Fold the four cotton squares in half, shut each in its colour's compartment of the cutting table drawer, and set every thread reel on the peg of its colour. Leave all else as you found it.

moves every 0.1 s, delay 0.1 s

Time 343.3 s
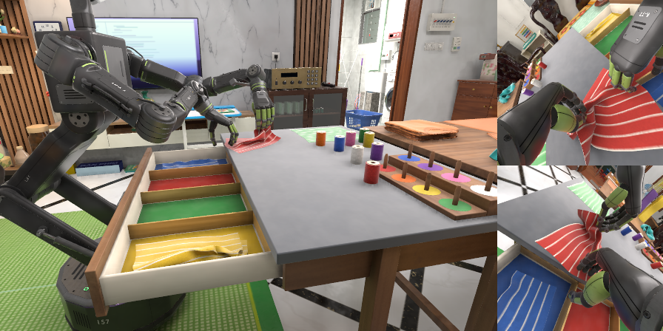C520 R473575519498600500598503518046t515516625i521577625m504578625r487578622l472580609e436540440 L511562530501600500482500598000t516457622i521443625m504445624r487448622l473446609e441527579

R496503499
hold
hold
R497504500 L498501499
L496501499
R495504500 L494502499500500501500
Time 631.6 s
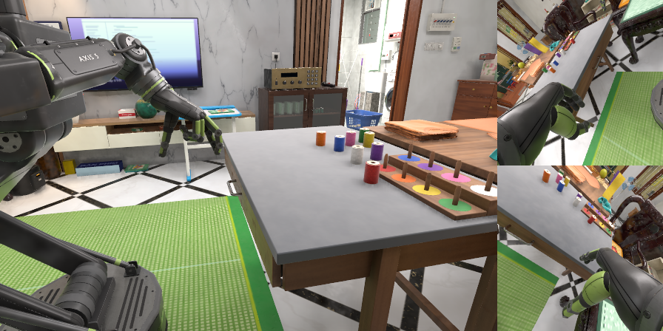C520 R472547401500600500598500517096t515488623i523605624m506606625r490540566l479539560e422510325 L419544542508600496415509551030t515475624i521431626m504431625r488431622l472428609e322497567

B565500500
B566500500
B567500500
B567500500
B569499500
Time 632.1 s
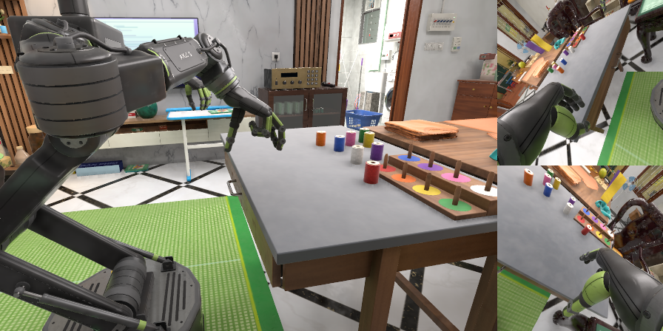C520 R509547407500600500598500517096t515488623i523605624m506606625r490540566l479539560e458510331 L455543548508600496415509551030t515475624i521431626m504431625r488431622l472428609e358497573

B568499500
B566500500
B565500500
B561500500
B557500500
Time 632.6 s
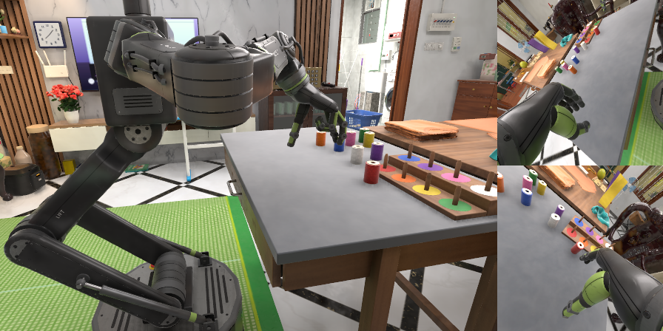C520 R545547413499600500598501517096t515488623i523605624m506606625r490540566l479539560e495510337 L492543554508600496415509551030t515475624i521431626m504431625r488431622l472428609e394497579

B552500499
B548500499
B544500500
B537500500
B531500500
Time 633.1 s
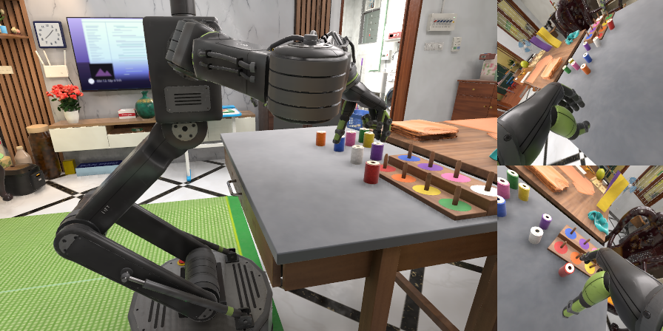C520 R571547417499600500599501517096t515488623i523605624m506606625r490540566l479539560e520510341 L518543559508600496415509551030t515475624i521431626m504431625r488431622l472428609e420497584

B524500500
B517500500
B511500500
hold
hold
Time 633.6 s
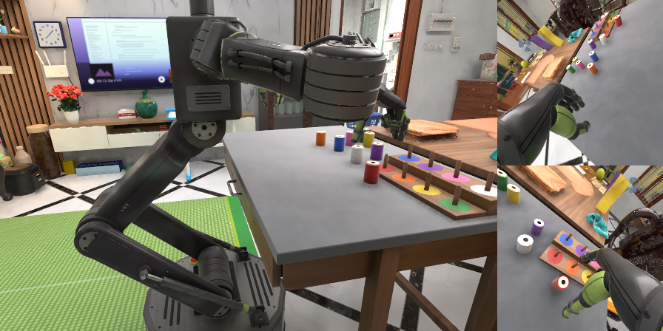C520 R579548419499600500599501517096t515488623i523605624m506606625r490540566l479539560e528510342 L526544560508600496415509551030t515475624i521431626m504431625r488431622l472428609e428497585

hold
hold
hold
hold
R501505500500502500500t500501500i500499500 L501501500
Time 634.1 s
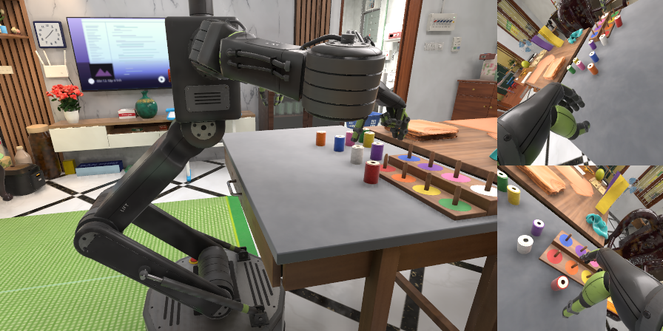C520 R578547418500600500599500517096t515488623i523605624m506606625r490540566l479539560e528510342 L525543560508600496415509551030t515475624i521431626m504431625r488431622l472428609e428497585

R501509501500503500500t500505502i500497501m500497501r500500499l500500499
R501514502500505500500t500504501i500496501m500495500r499500500
R502518502500507500500t500514501i501491500m500488500r499500500
R502522501500508500500i501492499m500489499r500500501
R502526502500508500500m500489500r501500500
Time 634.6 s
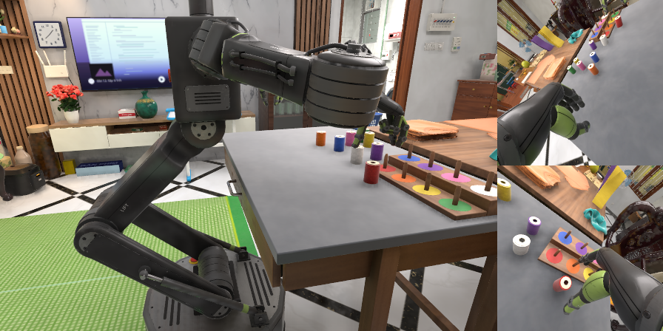C520 R579553419500600500600500506081t515499626i524593626m506596625r490540566l478539559e530514345 L525542560508600496415509551030t515475624i521431626m504431625r488431622l472428609e428497585

R502529502500506500500i500493499m500488500
R502528502500503499500t500502498i500490500m500489500
R501524501t500508499i500494500m500495500
R501520500500500500500t500504500i500495500m500496500
R501516499t500504500i500497500
